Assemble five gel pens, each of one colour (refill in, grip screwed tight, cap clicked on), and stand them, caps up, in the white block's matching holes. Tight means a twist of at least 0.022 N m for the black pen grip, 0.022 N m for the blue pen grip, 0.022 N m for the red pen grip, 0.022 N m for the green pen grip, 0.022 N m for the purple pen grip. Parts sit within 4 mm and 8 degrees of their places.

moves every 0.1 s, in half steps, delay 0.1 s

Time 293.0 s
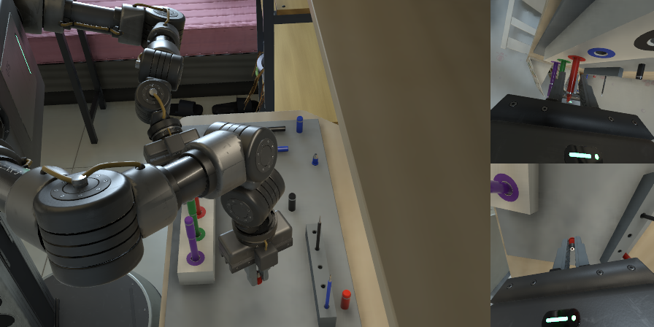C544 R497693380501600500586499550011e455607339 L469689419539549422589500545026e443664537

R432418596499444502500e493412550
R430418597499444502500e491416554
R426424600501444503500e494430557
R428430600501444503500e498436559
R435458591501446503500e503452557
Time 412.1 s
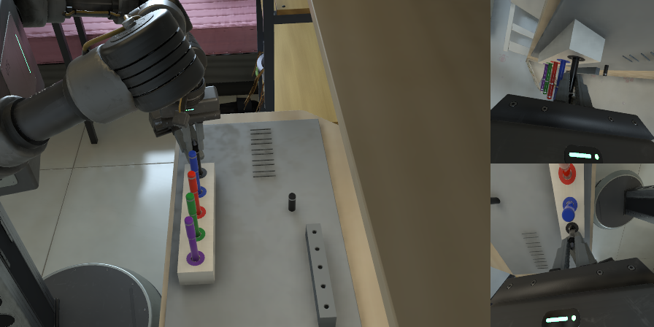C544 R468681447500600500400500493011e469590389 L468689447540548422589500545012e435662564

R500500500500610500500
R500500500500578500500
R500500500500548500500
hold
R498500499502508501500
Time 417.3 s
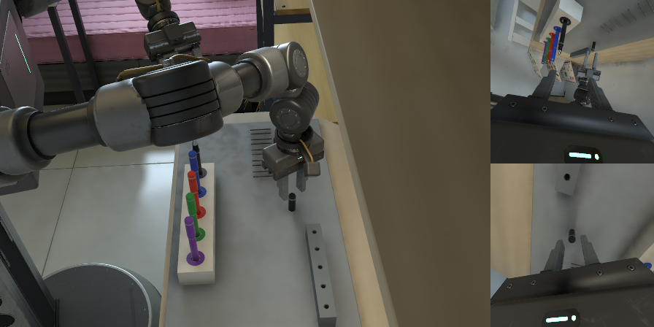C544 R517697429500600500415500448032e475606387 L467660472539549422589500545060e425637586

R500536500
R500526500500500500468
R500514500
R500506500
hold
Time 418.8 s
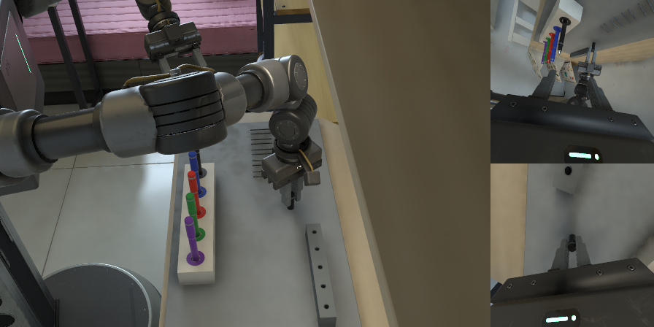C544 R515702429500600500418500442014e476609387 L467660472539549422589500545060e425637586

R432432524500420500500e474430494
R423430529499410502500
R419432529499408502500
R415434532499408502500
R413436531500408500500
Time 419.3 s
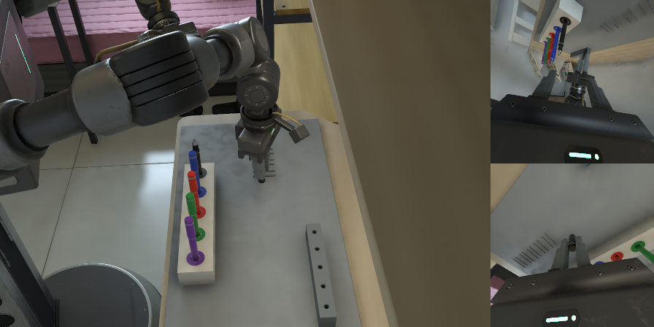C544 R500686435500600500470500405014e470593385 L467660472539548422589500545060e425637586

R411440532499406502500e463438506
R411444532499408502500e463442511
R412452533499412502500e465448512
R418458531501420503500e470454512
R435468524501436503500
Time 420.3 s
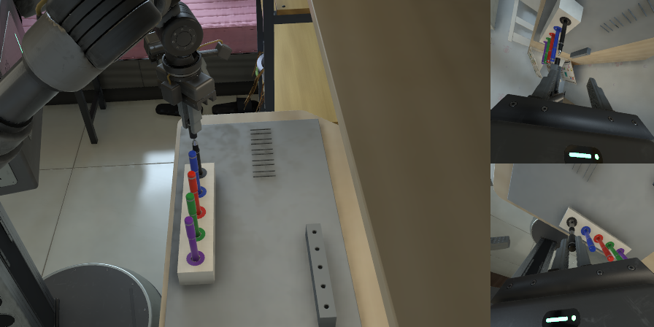C544 R468667447500600500573500431014e458574389 L467660472539549422589500545060e425637586

hold
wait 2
R499504502
R499510502
R499520502
R499530502502500501500
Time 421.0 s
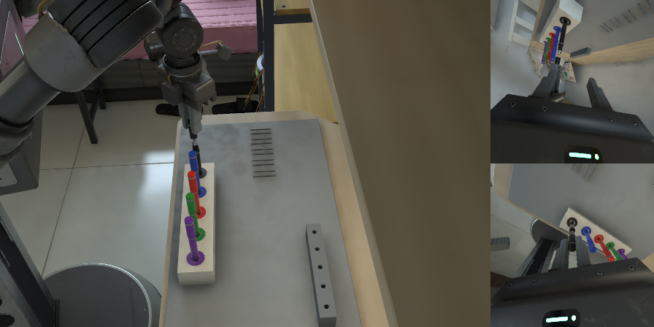C544 R468668447500600500573500431014e458574389 L467660472539549422589500545060e425637586

R499538502
R500538500
R501530498
R500522500
R500514500
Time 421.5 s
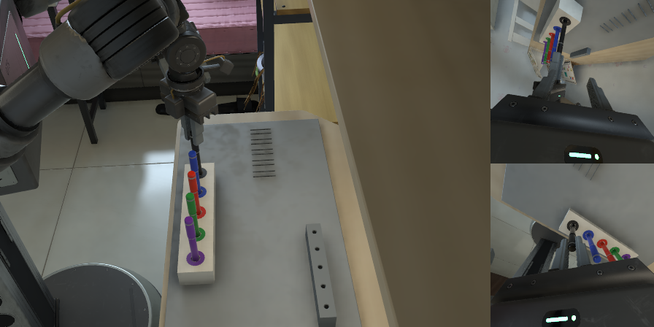C544 R468676447500600501573501431014e462579390 L467660472539549422589500545060e425637586

R500514500
hold
hold
hold
hold
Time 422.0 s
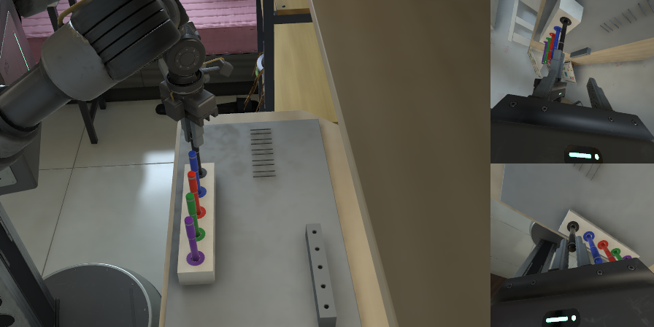C544 R468677448500600501573500431014e463580391 L467660472539548422589500545060e425637586

hold
hold
R501508498
R501504498499500502516
R501500498
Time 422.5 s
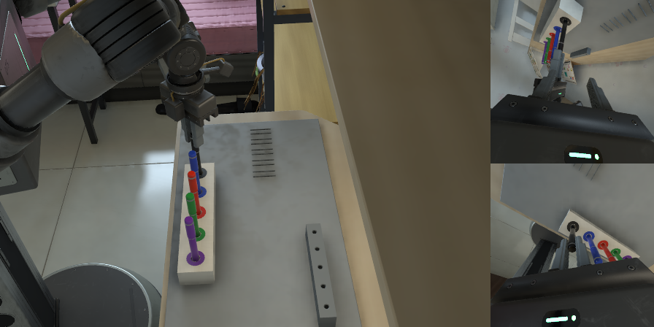C544 R468677447500600501573501431014e463580391 L467660472539548422589500545060e425637586

R499490497
R499468493
R500444482
R502426456e457456447
R501418429500500500530
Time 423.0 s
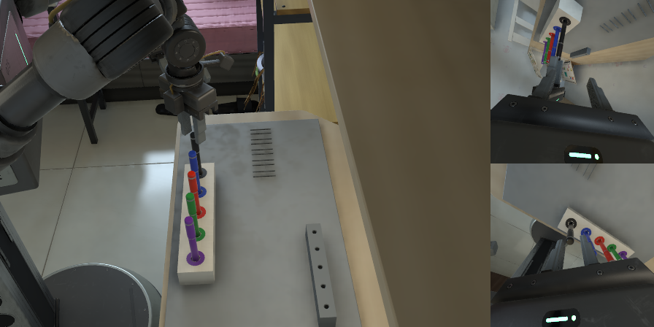C544 R468670445499600501573501431030e460577388 L467660472539548422589500545060e425637586

R504428397
R506444376
R505462364e446498379
R505474360e442506382
R504484366498500499500
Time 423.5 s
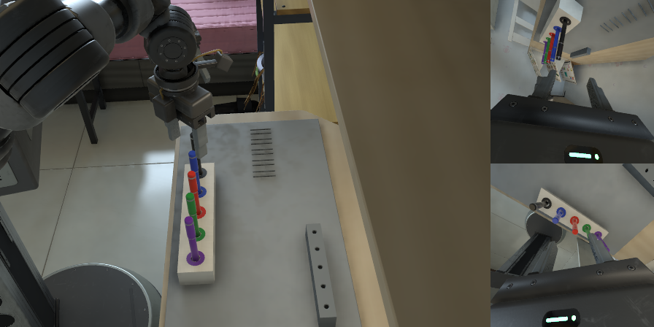C544 R469656418500600501573501431060e447571363 L467660472539549422589500545060e425637586

R504490379
R503496408
R503500439
R503502470
hold
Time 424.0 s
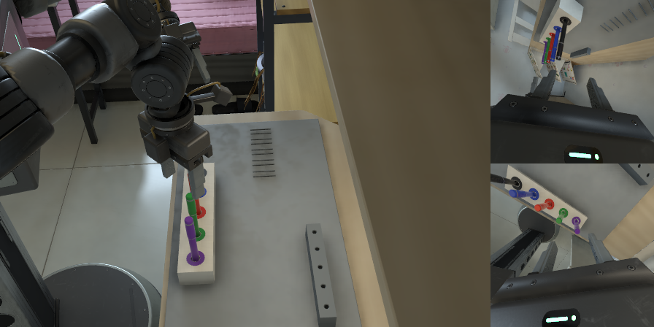C544 R470654395500600501573501431060e437576342 L467660472539549422589500545060e425637586

hold
hold
R498500499
hold
hold
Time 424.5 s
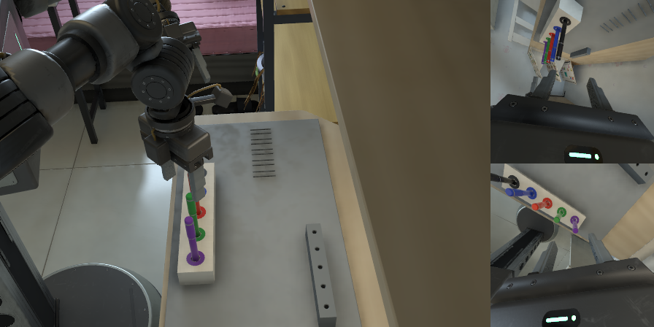C544 R470654395500600500573500431060e437576342 L467660472539549422589500545060e425637586

hold
hold
hold
hold
hold
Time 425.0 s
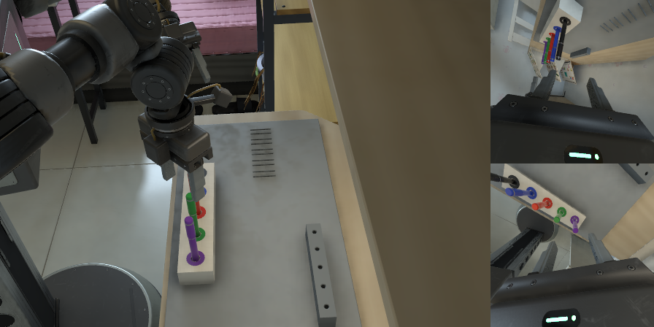C544 R470654395500600500573500431060e437576342 L467660472539549422589500545060e425637586

hold
hold
hold
hold
hold
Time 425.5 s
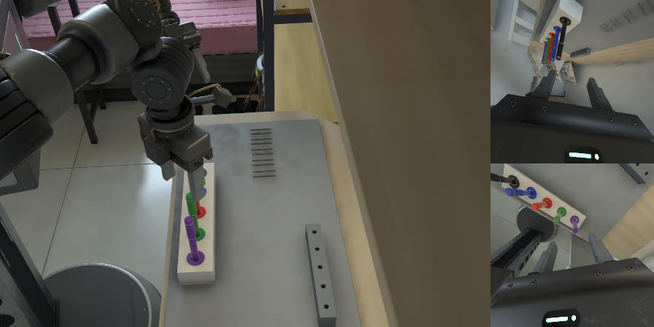C544 R470654395500600500573500431060e437576342 L467660472539549422589500545060e425637586

done
